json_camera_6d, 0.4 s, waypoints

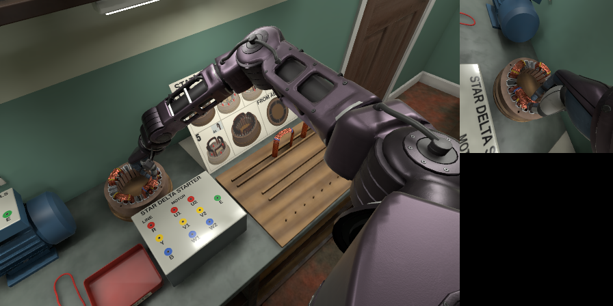R -217 62 720, 18 69 70, -95 -8 32, 1, tips 13 29 105, 14 47 106, 6 36 62, -8 34 55, -17 33 50. Base. Camera 674, -4 -67 -74
{"arm": {"position": [-0.217, 0.062, 0.720], "rotation": [-0.272, 0.721, -0.638, -0.946, -0.077, 0.315], "gripper": 0.001, "thumb": [0.013, 0.029, 0.105], "index": [0.014, 0.047, 0.106], "middle": [0.006, 0.036, 0.062], "ring": [-0.008, 0.034, 0.055], "little": [-0.017, 0.033, 0.050]}, "base": [0.000, 0.000, 0.000]}

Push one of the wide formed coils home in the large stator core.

{"arm": {"position": [-0.216, 0.068, 0.727], "rotation": [-0.272, 0.722, -0.636, -0.944, -0.074, 0.321], "gripper": 0.000, "thumb": [0.013, 0.030, 0.104], "index": [0.013, 0.047, 0.106], "middle": [0.006, 0.037, 0.061], "ring": [-0.008, 0.034, 0.056], "little": [-0.018, 0.033, 0.049]}, "base": [0.000, 0.000, 0.001]}
